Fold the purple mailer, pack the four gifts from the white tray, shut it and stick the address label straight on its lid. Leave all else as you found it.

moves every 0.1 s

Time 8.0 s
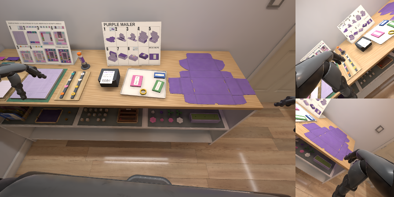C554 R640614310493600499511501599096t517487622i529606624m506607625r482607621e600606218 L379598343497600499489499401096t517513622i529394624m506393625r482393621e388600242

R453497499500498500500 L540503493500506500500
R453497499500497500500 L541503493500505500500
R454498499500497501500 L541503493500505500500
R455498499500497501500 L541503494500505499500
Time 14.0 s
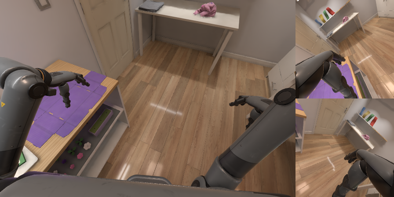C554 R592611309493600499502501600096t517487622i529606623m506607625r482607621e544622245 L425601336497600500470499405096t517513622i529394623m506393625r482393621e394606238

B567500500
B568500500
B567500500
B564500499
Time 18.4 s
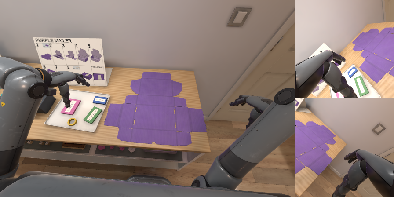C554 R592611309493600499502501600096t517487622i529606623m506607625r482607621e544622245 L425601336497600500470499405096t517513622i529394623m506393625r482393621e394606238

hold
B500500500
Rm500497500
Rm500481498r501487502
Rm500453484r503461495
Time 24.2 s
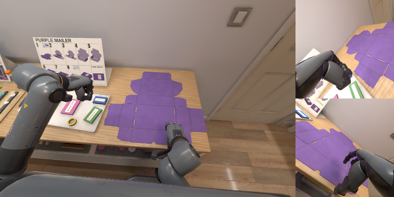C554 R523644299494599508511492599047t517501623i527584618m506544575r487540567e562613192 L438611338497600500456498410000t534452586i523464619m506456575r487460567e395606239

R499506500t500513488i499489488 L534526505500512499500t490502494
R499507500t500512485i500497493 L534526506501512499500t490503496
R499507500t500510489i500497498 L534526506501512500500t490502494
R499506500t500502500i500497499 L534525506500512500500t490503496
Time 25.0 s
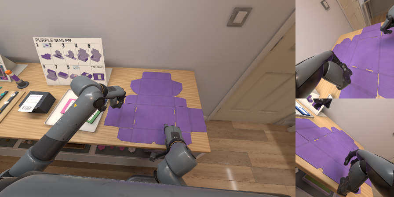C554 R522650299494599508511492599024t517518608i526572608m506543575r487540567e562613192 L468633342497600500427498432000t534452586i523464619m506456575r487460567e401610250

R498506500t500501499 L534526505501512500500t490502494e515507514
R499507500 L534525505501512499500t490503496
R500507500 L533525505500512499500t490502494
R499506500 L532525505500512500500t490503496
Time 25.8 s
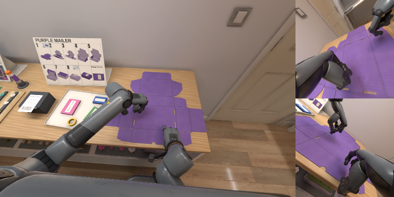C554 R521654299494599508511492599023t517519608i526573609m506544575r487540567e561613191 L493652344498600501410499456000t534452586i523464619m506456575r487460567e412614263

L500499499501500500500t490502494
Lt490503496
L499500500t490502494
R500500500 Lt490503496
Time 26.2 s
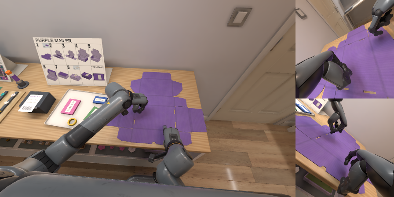C554 R521654299494599508511492599023t517519608i526573609m506544575r487540567e562613192 L493652344498600502410499456000t534452586i523464619m506456575r487460567e412614263

L500501500t490502494
L500505501t490503496
L501510503t490502494
L501513504t490503496
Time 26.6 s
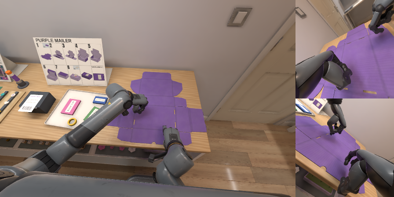C554 R521654299494599508511492599023t517519608i526573609m506544575r487540567e562613192 L493654345498600501410499456000t534452586i523464619m506456575r487460567e413614264

L501513504t490502494
L500509502t490503496
Lt490502494
Lt490503496
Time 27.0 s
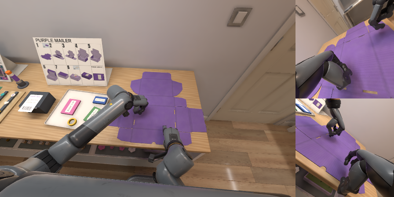C554 R521654299494599508511492599023t517519608i526573609m506544575r487540567e562613192 L493658346498600501410499456000t534452586i523464619m506456575r487460567e414614264

L500500500t490502494
Lt490503496
L500501500t490502494
L500503500t490503496
Lt490502494
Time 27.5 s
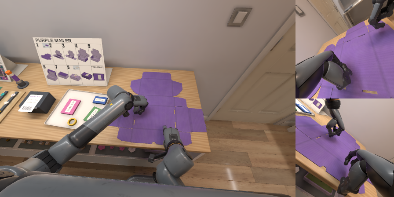C554 R521654299494599508511492599023t517519608i526573609m506544575r487540567e562613192 L493658346498600502410499456000t534452586i523464619m506456575r487460567e414614264

Lt490503496
Lt490502494
Lt490503496
Lt490502494
L500501500t490503496
L500503500t490502494
L500503500t490503496
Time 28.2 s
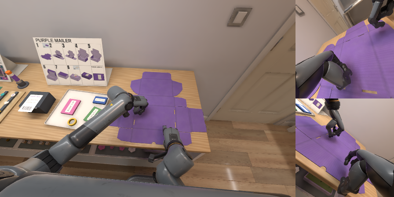C554 R521654299494599508511492599023t517519608i526573609m506544575r487540567e562613192 L493659346498600502410499456000t534452586i523464619m506456575r487460567e414614264

Lt490502494
Lt490503496
Lt490502494
Lt490503496
L500501500t490502494
L500502500t490503496
L500502500t490502494
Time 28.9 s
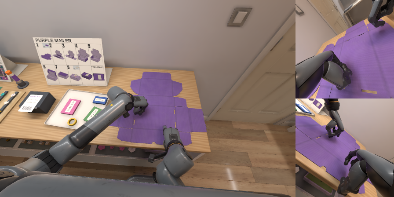C554 R521654299494599508511492599023t517519608i526573609m506544575r487540567e562613192 L493660346498600502410499456000t534452586i523464619m506456575r487460567e414614263

Lt490503496
Lt490502494
Lt490503496
Lt490502494
L500501500t490503496
L500503500t490502494
Lt490503496
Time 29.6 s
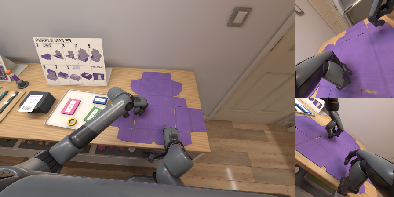C554 R521654299494599508511492599023t517519608i526573609m506544575r487540567e562613192 L493661346498600502410499456000t534452586i523464619m506456575r487460567e414615263

Lt490502494
Lt490503496i501488505
Lt490502494i501487506
Lt490502496i501485506
L500502500t490502495i501485506
L500503500t490503496i501487506
Lt490502494i501489505
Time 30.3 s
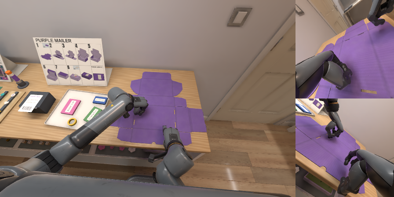C554 R521654299494599508511492599023t517519608i526573609m506544575r487540567e562613192 L493661346498600502410499456000t534452587i522466618m506456575r487460567e414615263

L500502499i501484507
Lt490503496
Lt490502494i502480509
Li502478509
R500504501 Lt490502496
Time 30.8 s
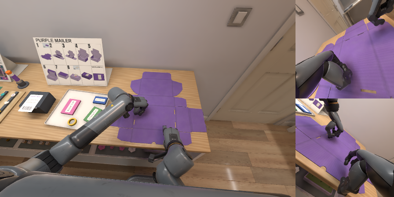C554 R521654299494599508511492599023t517519608i526573609m506544575r487540567e562613192 L493661346498600502410499456000t534452587i522466618m506456575r487460567e414615263

R500510502501500500500 Lt490502494i502476509
R501513503 Lt490502496i502476508
R501514502501500500500 Lt490502494i502474509
R500514502502501500500 Lt490502496i502473509
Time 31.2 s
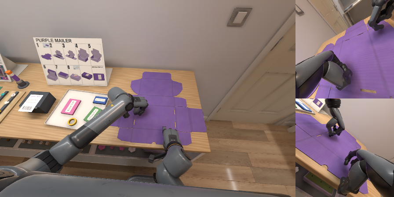C554 R521658300494599510511491599023t517519608i526573609m506544575r487540567e562613192 L493661346498600502410499456000t534453586i523464619m506456575r487460567e414615264

R500514502 Lt490502494i502472509
R501509501501500500500 Lt490503496i503470509
R501503501 Lt490502494i503469509
Li503467509
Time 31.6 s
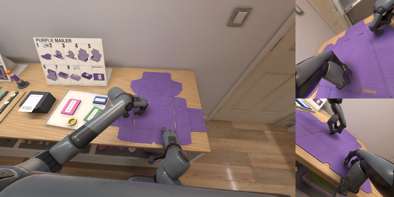C554 R522663300494599512512489599023t517519608i526573609m506544575r487540567e562613192 L493661346498600502410499456000t534452587i523462620m506456575r487460567e414615264

Lt490503495i503468509
Lt490502494i503467508
Lt490504494i503466508
R500500501 Lt490505496i503468509
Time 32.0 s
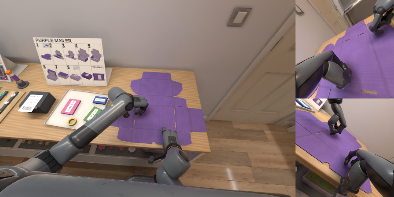C554 R521663300494599512512489599023t517519608i526573609m506544575r487540567e562613192 L493661346498600502410499456000t535450587i523462619m506456575r487460567e414615264

R500500501 Lt490503493i503466509
Lt490505494i503465509
Lt490504495i503464509
Lt490505494i503463509
R500500501 Lt490503493i503462509
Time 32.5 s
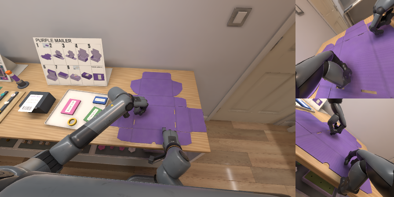C554 R522663301494599512512489599023t517519608i526573609m506544575r487540567e562613192 L493660346498600502410499456000t535449588i523460620m506456575r487460567e414615264

R500501501 Lt490505493i503462509
R500502501 Lt489506496i503462508
R500502501 Lt490506494
hold
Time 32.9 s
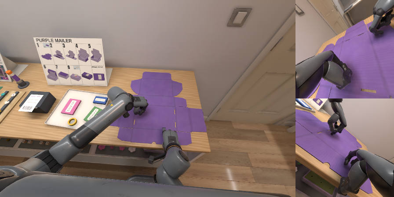C554 R522663301494599512512489599023t517519608i526573609m506544575r487540567e562613193 L493660346498600502410499456000t535451587i523457622m506456575r487460567e415614264

Lt490503493i503462506
Lt490504494
R501501501 Lt490503495
Lt490504494
R501502501 Lt490503494
R500502501 Lt490505496
R500502501 Lt490503493
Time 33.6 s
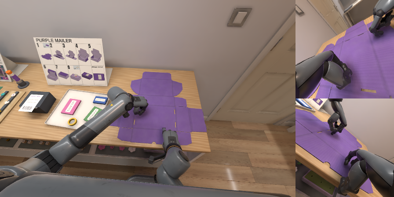C554 R522664301494599512512489599023t517519608i526573609m506544575r487540567e562613193 L493660346498600502410499456000t535451587i523457622m506456575r487460567e414614264

Lt490504494
Lt490503495
Lt490504494
Lt490503494
R501502501 Lt490505496
Lt490503493
Lt490504494
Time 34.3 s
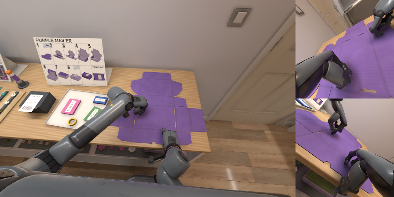C554 R522664301494599512512489599022t518519607i526573609m506544575r487540567e562613193 L493660346498600502410499456000t535451587i523456622m506456575r487460567e414614264

Lt490503495
Lt490504494
Lt490503494
Lt490505496
Lt490503493
R501502501 Lt490504494i503463506
Lt490503495
Lt490504494
Rt499499500 Lt490503494
Lt490505496
Lt490503493i503464506
R501502503 Lt490504494
R501501505t499499501 Lt490503495
R501501506 Lt490504494
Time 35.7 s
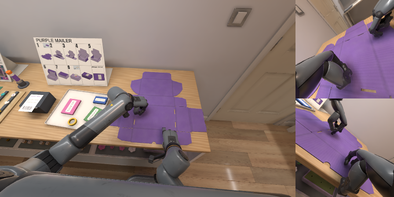C554 R522664302494599511512489599023t517518607i526573609m506544575r487540567e562614193 L493660346498600502410499456000t535451587i523456623m506456575r487460567e414614264

R501502506 Lt490503494
R501502505t500500501 Lt490505496
R501502505 Lt490503493
R501502506 Lt490504494
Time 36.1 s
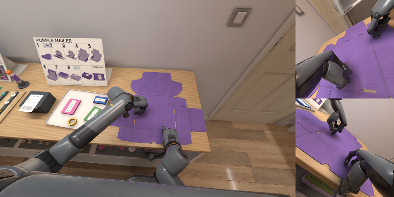C554 R522664303494599511512489599024t516518608i526573609m506544575r487540567e562615195 L493660347498600502410499456000t535451587i523455623m506456575r487460567e414615264

R502502507t501501500 Lt490503495
Rt501502500 Lt490504494
Lt490503494
R500502504 Lt490505496i503466505
Rt501503500 Lt490503493i503467505
Lt490504494
R501500503t501504499 Lt490503495
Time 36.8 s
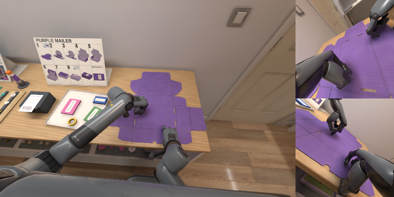C554 R522664304494599511512490599025t517517608i526573609m506544575r487540567e561615196 L493660347498600502410499456000t535451587i523455623m506456575r487460567e414615264

R500497503e503500501 Lt490504494
R500494503 Lt490503494i503468506
R500492503t501504499 Lt490505496
R500493503 Lt490503493
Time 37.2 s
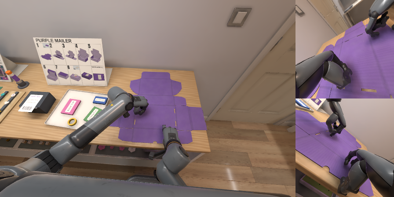C554 R522662304494599512512489599021t518520607i526573609m506544575r487540567e562615196 L493660346498600502410500456000t535450587i523455623m506456575r487460567e414615264

R500494502t500499500 Lt490505494
R500494502 Lt490503495i503468506
R500495503 Lt495502497i502480503
R501496504 Li502481502
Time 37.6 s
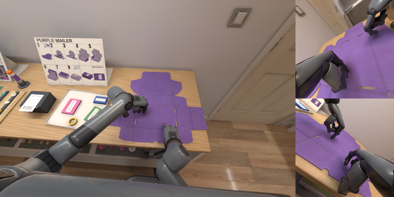C554 R522660305494599512512489599022t518520607i526573609m506544575r487540567e562615197 L493659347499600502410500456000t525454582i524443627m506456575r487460567e415614265

R501496504 Li501486502
R501495504 L502510500i502483502
R501495504 Li501487501
R501497503 Li501488501
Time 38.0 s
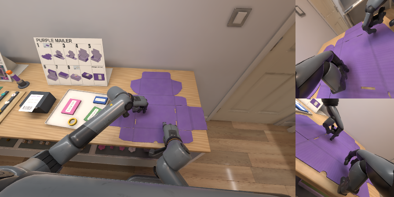C554 R522658306494599512512489599022t517520607i526573609m506544575r487540567e562616197 L493659347499600502410500456000t523456581i524442627m506456575r487460567e414614264

Li501489501
Li501490501
Li501491501
R500500502t500498500i500502500 L500509499i501492501
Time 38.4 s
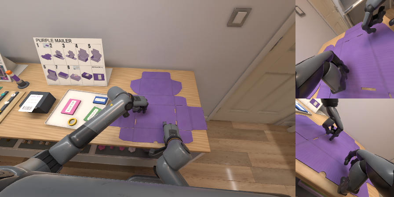C554 R522657306494599512512489599022t517520607i526573609m506544575r487540567e562616197 L493659347499600502410500456000t523456581i524444626m506456575r487460567e414614264

R501497509t500492504i501508504 L499504499i501492501
R502493518t500487511i501513511 L499498499i501493501
R503492523t500486515i501512515 L500492499i500495501
R503492523t500484511i501515511 L501487500i500502500
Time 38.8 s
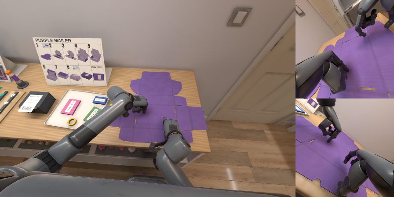C554 R523655312494599512512489599042t517507618i527587620m506544575r487540567e560618201 L493658346498600501410499456000t523456581i524441627m506456575r487460567e414614263

R504495527499499500500t500484505i501515505e507510531 L503490498503496497500i499508498
R506499533498496500500t500486500i501513500 L505497495506491492500
R508502537497495500500i501508498 L507502492508488490500i499507498
R508503537497495500500t500495499 L508502492508488490500i500505498
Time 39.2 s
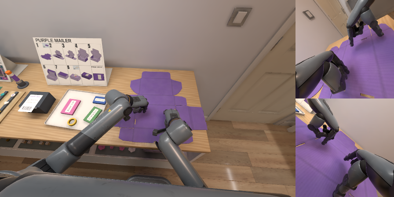C554 R525654325493599508507492599067t517490623i529603624m506544575r487540567e563622216 L495655344507599509416511447000t523456581i524449625m506456575r487460567e414617255

R508503537497494500500 L508502492508488490500
R508503537497494500500 L508502492509488490500
R509503537497495500500 L508502492509488490500
R510502536497495500500e509497539 L508502492509488490500
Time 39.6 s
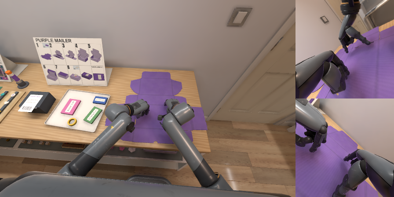C554 R528655339493600503500497600069t517487622i529601625m506544575r487540567e565623233 L497655342517596521428527437000t523456581i523453623m506456575r487460567e420621239

R510501537497495500500 L508503492509488490500
R509502536497495500500 L507503492508488490500
R505502524498496500500 L505502495506492493500
R502500510
